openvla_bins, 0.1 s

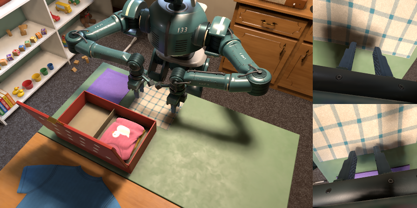R -85 -55 1192, 1 60 80, -47 71 -53, 35. L 91 16 1134, 2 61 79, 47 -70 53, 35. Base. Camera 946, -1 -61 -79

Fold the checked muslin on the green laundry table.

128 130 131 128 128 128 80 128 130 131 128 128 128 80 128 128 128
